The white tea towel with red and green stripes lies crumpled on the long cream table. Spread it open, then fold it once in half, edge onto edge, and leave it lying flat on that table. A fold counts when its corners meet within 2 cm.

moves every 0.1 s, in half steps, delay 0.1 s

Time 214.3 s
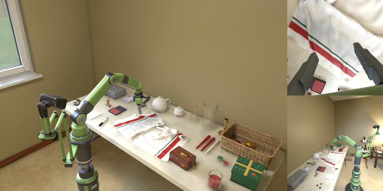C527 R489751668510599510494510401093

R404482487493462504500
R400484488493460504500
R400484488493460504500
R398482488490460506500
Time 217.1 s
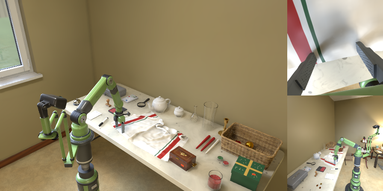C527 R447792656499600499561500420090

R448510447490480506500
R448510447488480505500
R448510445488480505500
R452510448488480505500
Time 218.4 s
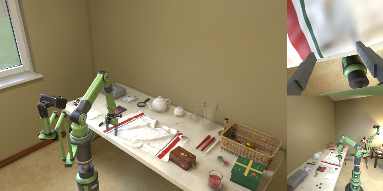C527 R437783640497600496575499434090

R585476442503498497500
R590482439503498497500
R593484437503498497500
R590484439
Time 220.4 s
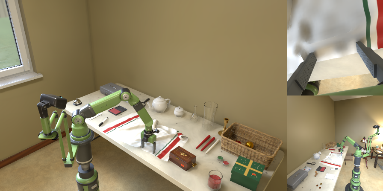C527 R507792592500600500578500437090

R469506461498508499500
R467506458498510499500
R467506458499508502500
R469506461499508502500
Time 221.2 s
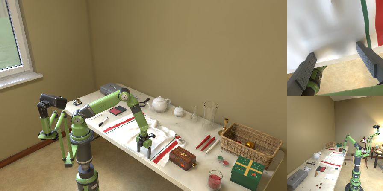C527 R499792581500600500572500431090

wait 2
R501466513
R505428528500502500500
R513416559
R516434583500502500500
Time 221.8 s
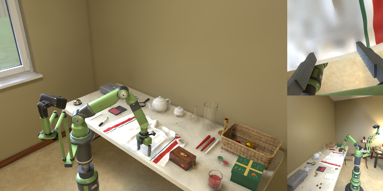C527 R500783584500600500572500430090

R518450598500502500500
R519454600500504500500
R519456602
R521454603500502500500
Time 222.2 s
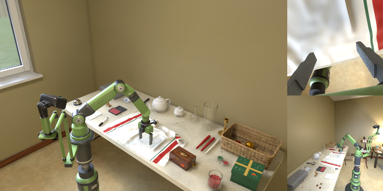C527 R503773603500600500570499429091

R519456600500502500500
R519456600
R519458600502504501500
R521456601
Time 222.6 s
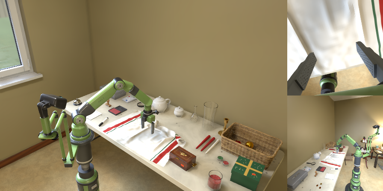C527 R506765621500600499570499428091

R521456601
R519456600500502500500
R519456602
R519460594500504500500
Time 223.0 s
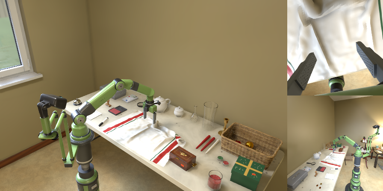C527 R511754644500600499568500427091

R513474561
hold
hold
hold
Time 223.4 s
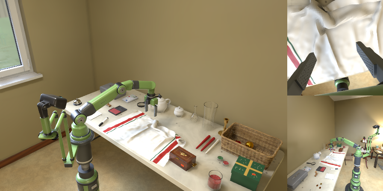C527 R513750654500600499567499426091

hold
R500500500
R502506499502500499480
R516542494509506488500
R531582485516512477500
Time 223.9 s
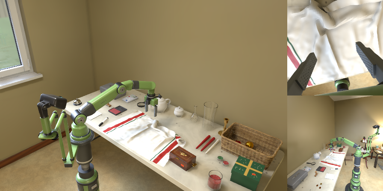C527 R514753653503600502566499425078

R535606478520518472500
R530608473522518471500
R522604471522518471500
R518598472522516473500
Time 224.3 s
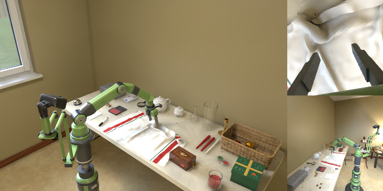C527 R520774649522596514557499418071

R514584479515510481500
R509570488507506489500
R514552504
R521542514
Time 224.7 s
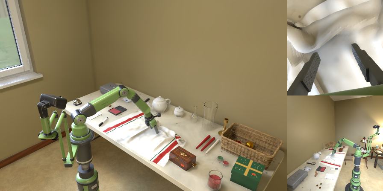C527 R522787646531593519552500415071

R533526525
R541512531
R547504533
R549504533501500498500
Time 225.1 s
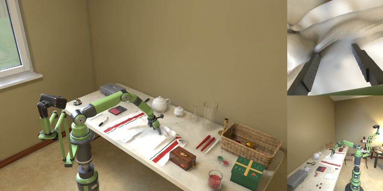C527 R529791651532593519552500415070

R551504536
R551502536503500495500
R553502536508500486500
R554500539515500475500
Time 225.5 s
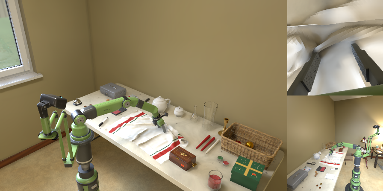C527 R540791659535591521552500415070

R555498541519500468500
R556498539522500464500
R554498537522500464500
R547494533519500466500
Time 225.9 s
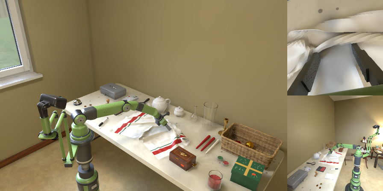C527 R551790666554577533552500415070

R537462526514500477500
R525424517507500487530
R504404491496500507500
R480414464486502523500
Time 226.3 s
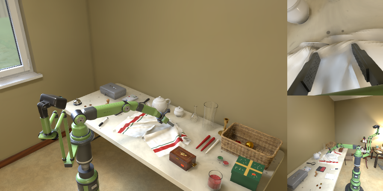C527 R556779669561570537552500415071

R467426444481504534500
R459438436480504536500
R456444431480504538500
R454444430478506538500
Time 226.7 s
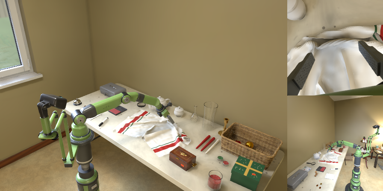C527 R549765657543586525550501413100

R456444431478506538500
R456444431478504538500
R461450436480504536500
R463456443481504532500
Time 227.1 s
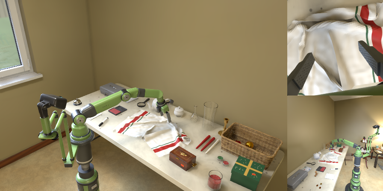C527 R542755646524596513547500412100

R465466452485504527500
R477480469492502516500
R489494487
R495500497
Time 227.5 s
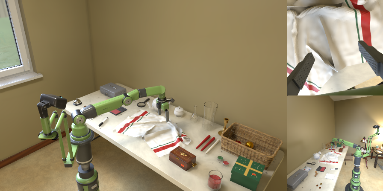C527 R537749638510599505546500411100

hold
hold
R498502499500500500490
R491508502498496501500
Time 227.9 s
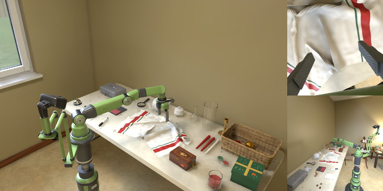C527 R536749638510599504546500411100

R478512505498494501500
R469516506500492500500
R467516506500492500500
R469516506500492500500
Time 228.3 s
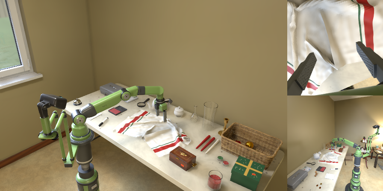C527 R531752639509599504550499413090

R469516506499490502500
R454522509499486502500
R426536514498480501500
R405546517497474503500
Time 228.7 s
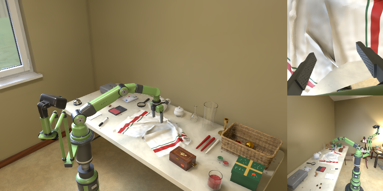C527 R522757641508600504558499419090

R397550516497472503500
R396550518497472503500
R394552520497472503500
R396552518497472505500
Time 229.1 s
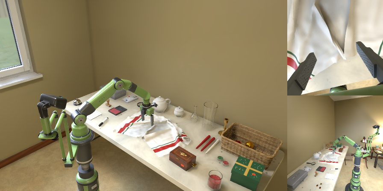C527 R504766644506600504571498430090

R397552516495470505500
R397550516497470505500
R397550516497472503500
R394550518497472503500
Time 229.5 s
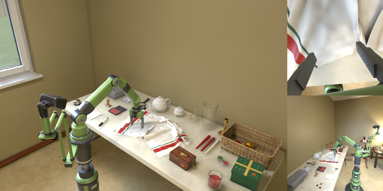C527 R481778648502600501585499448090

R396550518497472503500
R418548514497478503500
R457542505499488504500
R487538501499496502500
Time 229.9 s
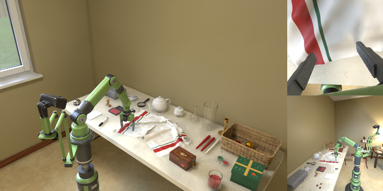C527 R465787650501600500592499461090

R500536500
R490530497500504500500
R469514494498512501500
R449508489496518501500
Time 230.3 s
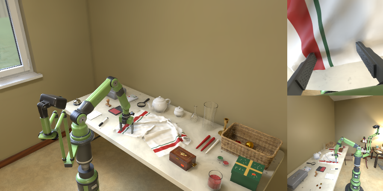C527 R462792650500600500591500458090

R441508487496520501500
R442508485496520501500
R440508484493522502500
R440508484493520502500
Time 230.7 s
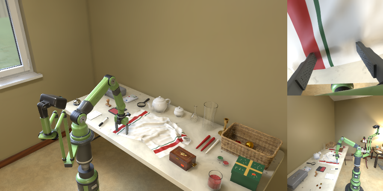C527 R453792648499600498585500448090

R440508484493520502500
R440508484494520500500
R440508484494520500500
R452498485494516500500
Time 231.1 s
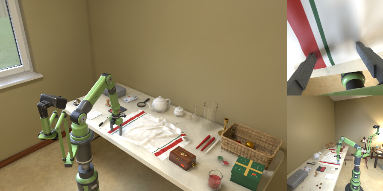C527 R440792646498600496576499435089

R473480491498508499500
R500456500503504497510
R524432504507502496500
R546424506505504495500
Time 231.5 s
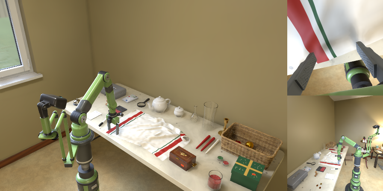C527 R438786645499600497573499432091

R567426505502504499500
R581432505500506500500
R590438503500506500500
R592442503501506498500
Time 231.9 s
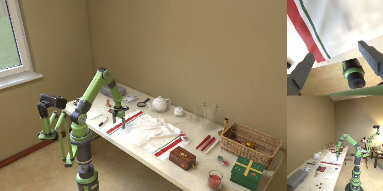C527 R452771646499600499571500429100

R594444504501506498500
R592444503500506500500
R594442504500506500500
R594442504501508498500
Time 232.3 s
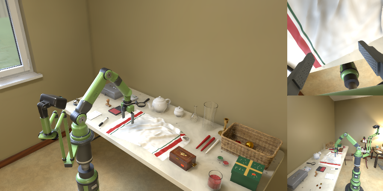C527 R473758647499600500567500426100

R592444503501506498500
R574456503500506500500
R539476502
hold
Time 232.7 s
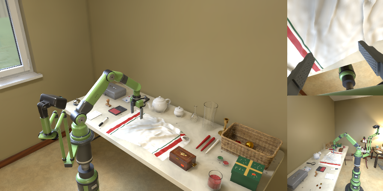C527 R487750648499600500564500423100

hold
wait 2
R518526470500498500490
R535550439500496500500
R542562418500494500500
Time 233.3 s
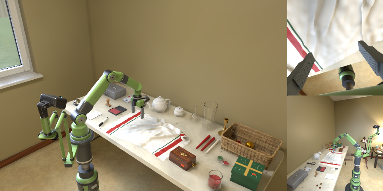C527 R488751646500600500565500424100

R540558419500494500500
R540558419500494500500
R539558421501494498500
R539558421499494498500
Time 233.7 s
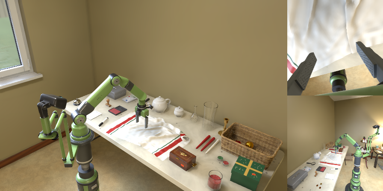C527 R497765628499600500568501427090

R539558421498494499500
R540558419500494500500
R539556421500494500500
R540556419501494498500
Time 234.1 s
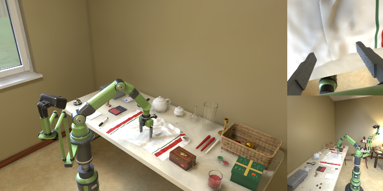C527 R504775614500600500571500429090

R536556425499494498500
R523550450
R509542480
R502538499500500500500
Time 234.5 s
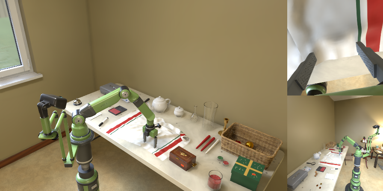C527 R511787600500600500573500432090

R499534498
R491522479500496500500
R481508460500494500500
R474506448500492500500
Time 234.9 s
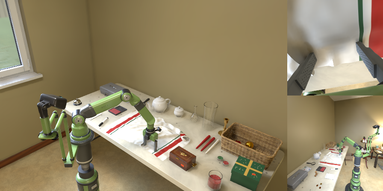C527 R510792598500600500574500433090

R473506445498492499500
R473506443498492499500
R475504446498492501500
R482488464
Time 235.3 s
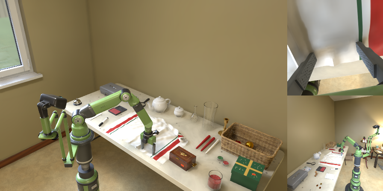C527 R505792587500600500578500437090

R492464483498498499510
R504430493500508500500
R511408490500518500500
R520402487500528500500
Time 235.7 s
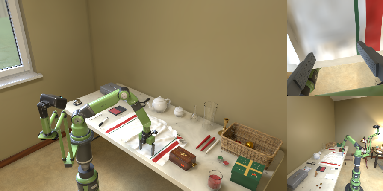C527 R504785584500600500578500437100

R522406485500534500500
R527414484500536500500
R527420484500538500500
R527422482500538500500
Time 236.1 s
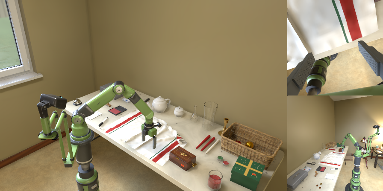C527 R509764581501600500560500420100

R525422482500538500500
R525424482500538500500
R525428484500536500500
R517454490499524502500
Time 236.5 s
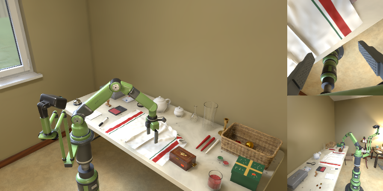C527 R514749577501600500536500407100

R507482498
R500500500
hold
hold
R516536479500508500460
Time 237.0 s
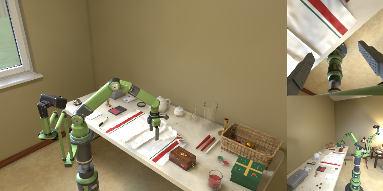C527 R516744576500600500529500404100

R532572457500514500460
R540594442500518500460
R537592444501518498460
R535590443501518498460
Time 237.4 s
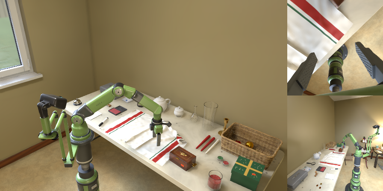C527 R522758568499600500520500402073

R535590443499518498464
R535592445498518499500
R532592450500516500500
R521584466501512498500
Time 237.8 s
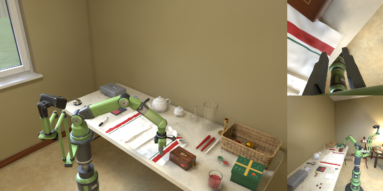C527 R528776557499600500508500400030

R511572480
R506556493499502498500
R503542497
R502534501
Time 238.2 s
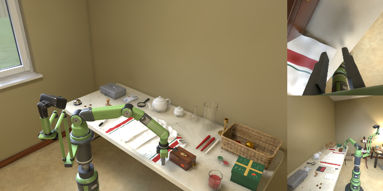C527 R531790553500600500504500400030

R499530502500500500493
R501520504
R500510506500500500485
R499508510
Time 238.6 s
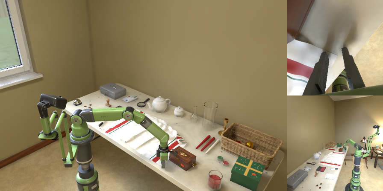C527 R531794554500600500504500400027

R499508510500500500487
R499506510
R497504510500500500495
R497506510
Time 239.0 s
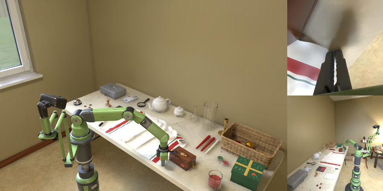C527 R531795555500600500504500400007

R499506510
hold
hold
hold
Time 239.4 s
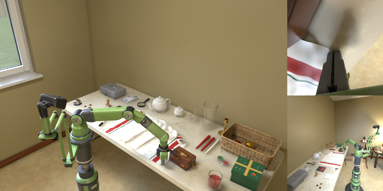C527 R531795557501600500504500400002

R506482491
R515458483
R517430482
R509424488
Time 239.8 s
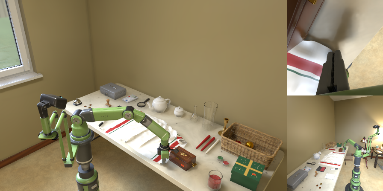C527 R533788555500600500504500400002

R503444495
hold
R500498500
hold
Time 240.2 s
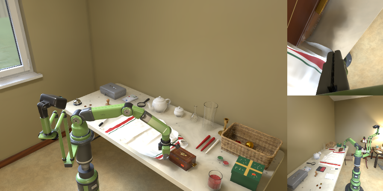C527 R534781554500600500504500400002

hold
R500500500
R497476503500498500500
R492434508500496500500
R485398517498494499500
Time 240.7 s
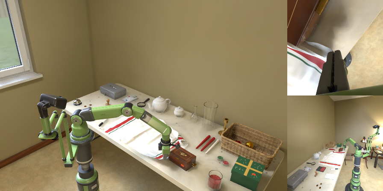C527 R533780554500600500504500400002

R479390525497490497500
R472392536493486494500
R464398544491482494500
R457406555487480493500
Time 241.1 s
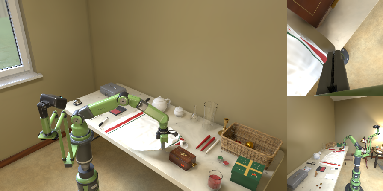C527 R529757560504600497512496401002

R453416562487476493500
R445428568486472492500
R440438573487470493500
R432448577487468495500
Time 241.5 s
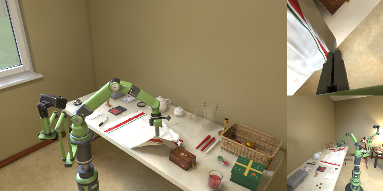C527 R520743571510599490526488404002

R427458580486468496500
R425466582486466496500
R421476581488466499500
R418484578487466501500
